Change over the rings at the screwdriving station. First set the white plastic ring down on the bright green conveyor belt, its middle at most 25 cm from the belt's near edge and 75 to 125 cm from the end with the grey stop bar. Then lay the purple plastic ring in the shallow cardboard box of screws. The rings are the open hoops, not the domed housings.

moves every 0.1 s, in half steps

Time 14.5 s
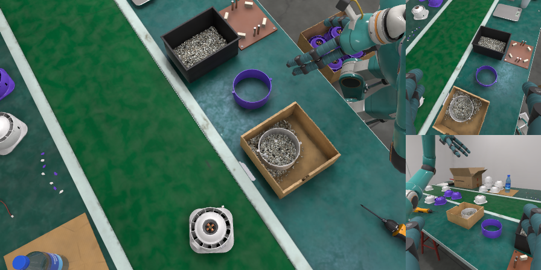C568 R576700478464510407407501537126t500425646i512574647m488574647e620759561 L544672367442574533558510581126t500575645i512426647m488426647e594692310

hold
L500500500505500504500
L500500500511502510500
L501500498518506515500
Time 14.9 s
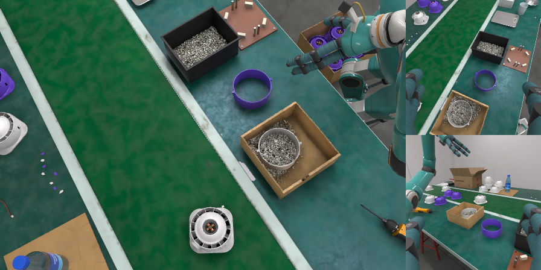C568 R576700478464510407407501537126t500425646i512574647m488574647e620759561 L544672367438569538559508580126t500575645i512426647m488426647e594695309

L501500498523506519500
L501502498526506522500
L500502500527508524500
L500502500527508524500
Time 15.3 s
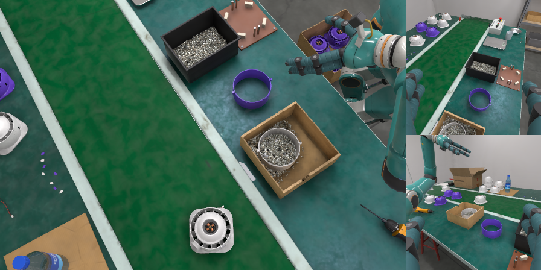C568 R576700478464510407407501537126t500425646i512574647m488574647e620759561 L544672367431549553562502578126t500575645i512426647m488426647e595709305

L503502499526506522500
L503502499525506519500
L500502500521506518500
L500502500515504512500
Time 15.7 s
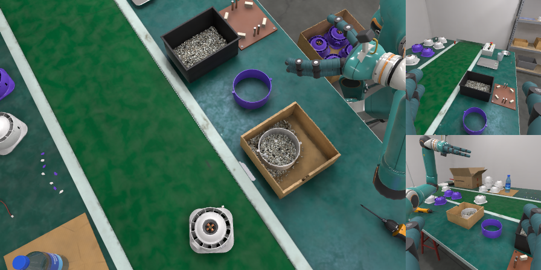C568 R575700478464510407407501537126t500425646i512574647m488574647e620759561 L544672367428528563565498576126t500575645i512426647m488426647e595724304

hold
L500500500
hold
Lt500499500i500501500m500501500
L501516498497498497500t500491500i500509500m500509500
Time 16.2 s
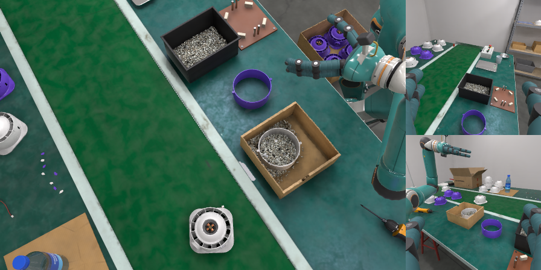C568 R575700478464510407407501537126t500425646i512574647m488574647e620759561 L544672367428527564566498576126t500574646i512427647m488427647e595726305

L502538494494496492500t500488500i500512500m500512500
L503562492491494484500t500489500i500511500m500511500
L504578495487492476500t500491500i500511500m500511500
L502588494484490473500t500493500i500511500m500511500
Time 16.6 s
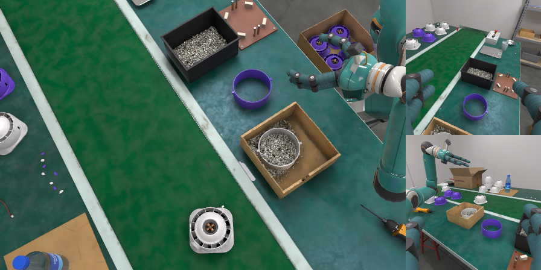C568 R575700478464510407407501537126t500425646i512574647m488574647e620759561 L545687366429542557561495579102t500561646i512441647m488441647e598731304

L498594493482488473500t500494500i500511500m500511500e528516493
L498600493482488473500t500494500i500511500m500511500
L501600492482488473500t500494500i500511500m500511500
L501596492482488473500t500493500i500511500m500511500
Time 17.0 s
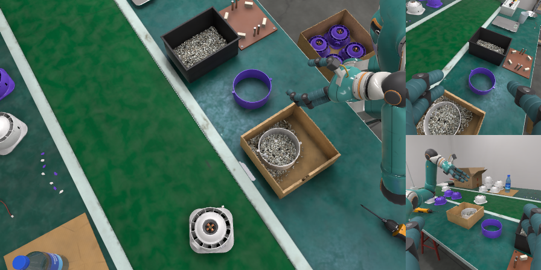C568 R575700478464510407407501537126t500425646i512574647m488574647e620759561 L545709364435562544552494585082t500553646i512455647m488455647e603735303

L499596491483490471500t500492500i500511500m500511500
L496594488483490471500t500491500i500512500m500512500
L493592483482488473500t500491500i500512500m500512500
L491590482482488473500t500491500i500512500m500512500
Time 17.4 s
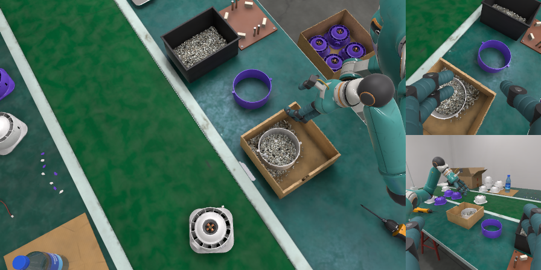C568 R575700478464510407407501537126t500425646i512574647m488574647e620759561 L544731360448580530544496590058t500543646i512468647m488468647e608737303

L487588483483488471500t500491500i500506500m500506500
L490588486482488473500t500489500i500506500m500506500
L501588492483490475500t500488500i500504500m500504500
L511578500488492481500t500495500i500502500m500502500
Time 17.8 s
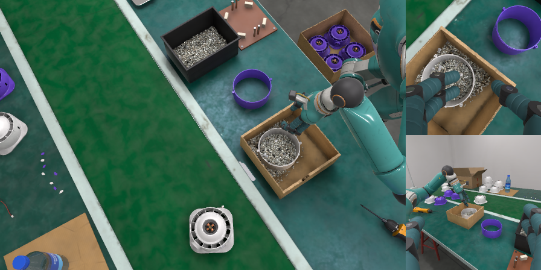C568 R575700478464510407407501537126t500425646i512574647m488574647e620759561 L543750357463592515536499593039t500531646i512475647m488475647e610734302

L513564505490494486500t500493498i500508498m500508498e508490496
L509542503494496492500t500495500i500501500m500501500e508490496
L504518501t500492498i500505499m500505499e505496498
Lt500487497i500508498m500508498e500502500
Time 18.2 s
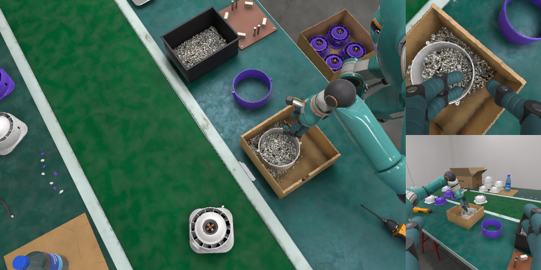C568 R575700478464510407407501537126t500425646i512574647m488574647e620759561 L545758358468594511534500594030t500525645i512478646m488478646e611732301

Lt500499500i500498500m500498500
Lt500503501
L499520502
L497554503t500501501i500499501m500499501
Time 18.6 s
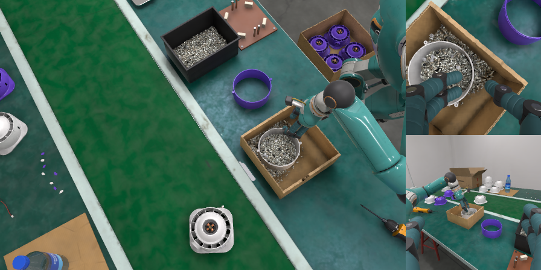C568 R576700478464510407407501537126t500425646i512574647m488574647e620759561 L545761358468594511534500594030t500524645i512477646m488477646e611733301

L492572504t500498500i500501500m500501500
L492572504t500491498i500507499m500507499
L492560504t500495500i500507500m500507500
L495546502i500504500m500504500
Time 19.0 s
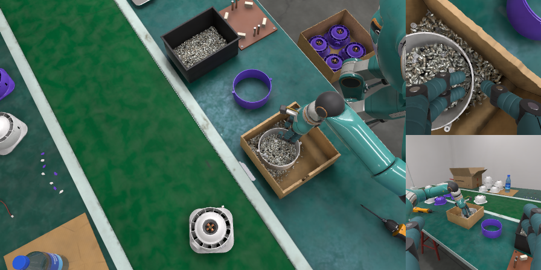C568 R575700478464510407407501537126t500425646i512574647m488574647e620759561 L543776359468594511534500594018t500518645i512483646m488483646e614737302

L496528501t500498501i500503501m500503501
Lt500496500i500504500m500504500
Lt500498500i500502500m500502500
Lt500494498i500505498m500505498
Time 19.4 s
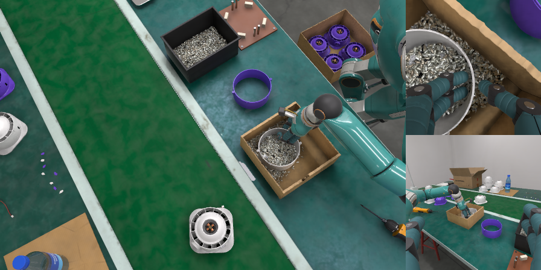C568 R576700478464510407407501537126t500425646i512574647m488574647e620759561 L543778359468594511534500594013t500515645i512485646m488485646e614738302

Lt500497500i500504500m500504500
Lt500496500
Lt500498501i500503501m500503501
Lt500497501i500504501m500504501
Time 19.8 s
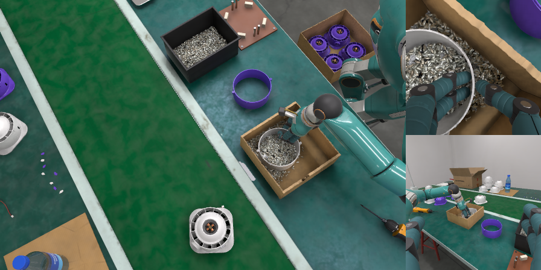C568 R575700478464510407407501537126t500425646i512574647m488574647e620759561 L543778359468594511534500594005t500511645i512489647m488489647e614738302

Lt500496501i500505500m500505500
Lt500496501i500506500m500501500
Lt500498499i500503499m500503499
Lt500491495i500508496m500509496
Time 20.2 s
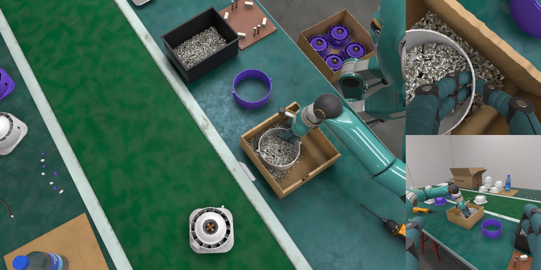C568 R576700478464510407407501537126t500425646i512574647m488574647e620759561 L543778359468594511534500594001t500510646i512491648m488491647e615738302

Lt500484491i500514493m500515493
Lt500481489i500516492m500517492
L499490502m500516493
L497472501t500481490
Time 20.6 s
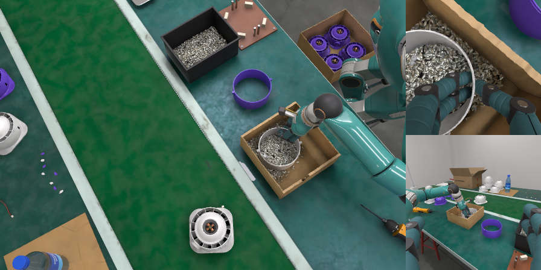C568 R575700478464510407407501537126t500425646i512574647m488574647e620759561 L543776359468594511534500594000t500508645i512492647m488492646e614738302

L498452499
L499438497i500516492
L501424498
L501412496
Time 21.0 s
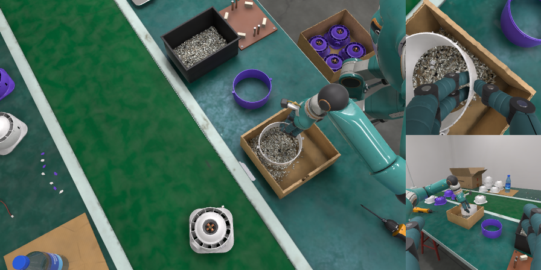C568 R575700478464510407407501537126t500425646i512574647m488574647e620759561 L543762359468594511534500594000t500508645i512492647m488492647e611734301

L501416498
L498428499
L497454501
L499480502
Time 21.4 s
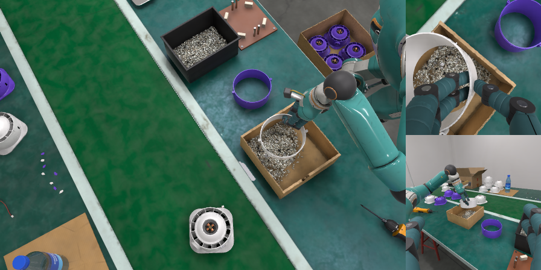C568 R575700478464510407407501537126t500425646i512574647m488574647e620759561 L543748359468594511534500594000t500508645i512492647m488492647e606728302

L500496500
hold
hold
hold
L494500498
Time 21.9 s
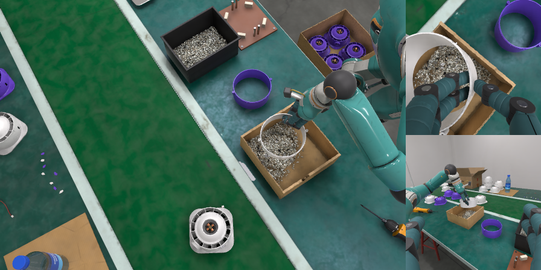C568 R575700478464510407407501537126t500425646i512574647m488574647e620759561 L543748359468594511534500594000t500508645i512492647m488492647e605727302

L470496496498504499500
L441490494497510501500
L419486491495516502500
L406486484494520504500
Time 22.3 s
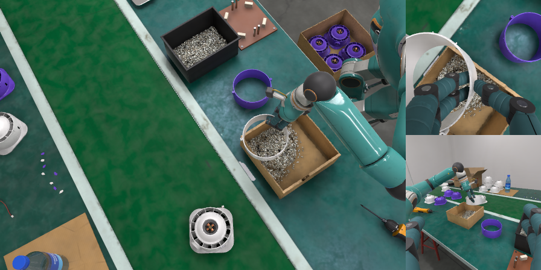C568 R575700478464510407407501537126t500425646i512574647m488574647e620759561 L529746357468594512542503591000t500508645i512492647m488492647e600720303

L402492483494524506500
L401498487492528506500
L400502488492526504500
L403504487494524504500
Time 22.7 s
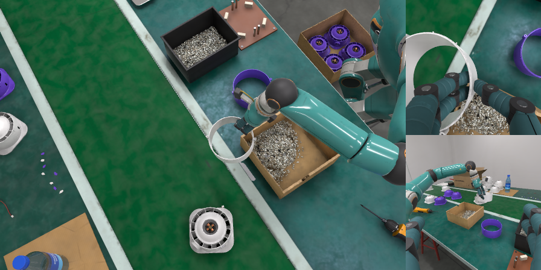C568 R575700478464510407407501537126t500425646i512574647m488574647e620759561 L507746354469594513558508581000t500508645i512492647m488492647e591703308

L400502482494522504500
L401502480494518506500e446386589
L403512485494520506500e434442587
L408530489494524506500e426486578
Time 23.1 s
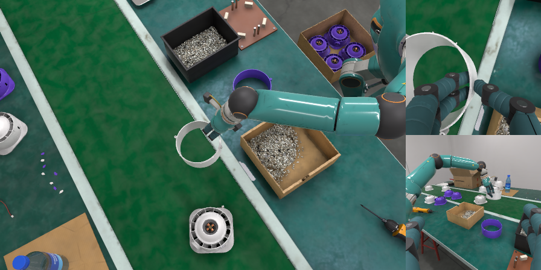C568 R576700478464510407407501537126t500425646i512574647m488574647e620759561 L486748350469594513570513570000t500508645i512492647m488492647e579680326

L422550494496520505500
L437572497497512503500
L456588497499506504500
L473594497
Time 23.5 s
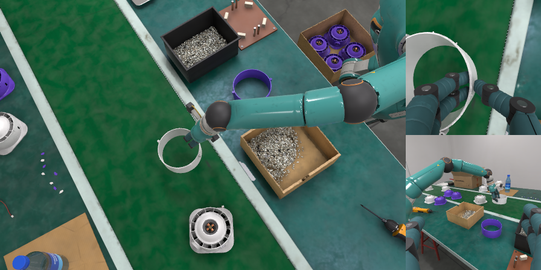C568 R575700478464510407407501537126t500425646i512574647m488574647e620759561 L474764349468594514575516564000t500508645i512492647m488492647e565686338

L487580495
L496560499t500483491i500517491m500516492
L500544500i500511495m500512494
L500534500t500491495i500510496m500510495
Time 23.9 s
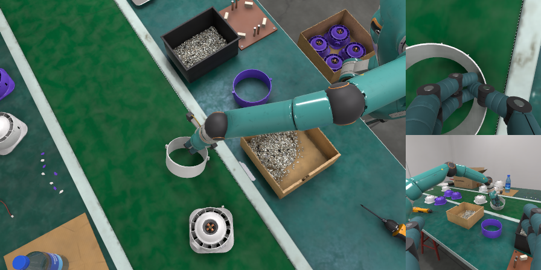C568 R576700478464510407407501537126t500425646i512574647m488574647e620759561 L472776349467593514575517564000t500501642i512497644m488497645e561693340

L498520499t500496497i500504498m500505497
L499510502t500510501i500492500m500492500
Lt500519503i500485501m500485501
Lt500520504i500484502m500484502
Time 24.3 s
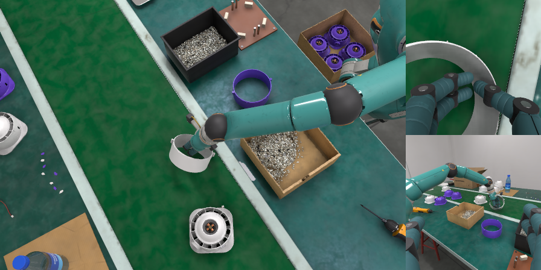C568 R576700478464510407407501537126t500425646i512574647m488574647e620759561 L472778349467593514575517564007t500513644i512489645m488489645e560694341

Lt500516503i500484502m500484502
Lt500509501
L500502500t500509501m500493500
Lt500509501m500495500
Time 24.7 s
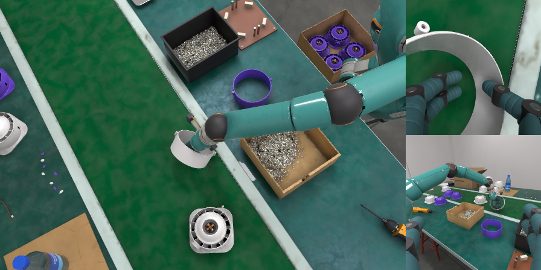C568 R576700478464510407407501537126t500425646i512574647m488574647e620759561 L472778349467593514575517564027t500521644i512477646m488476647e560694341

Lt500509502
Lt500509502
Lt500510503m500499500
L500502500
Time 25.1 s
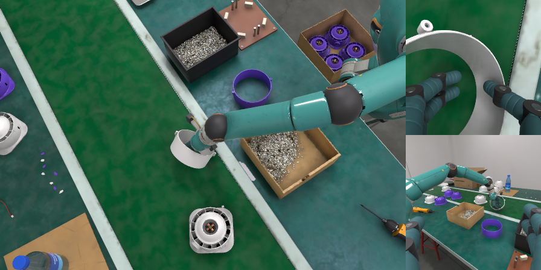C568 R576700478464510407407501537126t500425646i512574647m488574647e620759561 L472778349467593514575517564030t500522644i512476646m488474647e560694341

L497496497t500511503m500501500
L494492492
L491490488t500509502
L491490488
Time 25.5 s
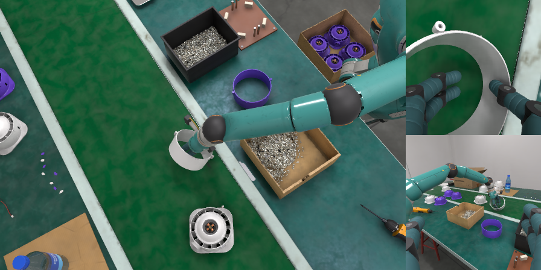C568 R575700478464510407407501537126t500425646i512574647m488574647e620759561 L471776347467593514575517564038t500531647i512476646m488475647e560695341

L491488488t500495499i500502500m500502500
L491486488t500488497i500505499m500506499
L491486488t500483495i500509498m500509498
L493488489t500499500i500499500m500499500
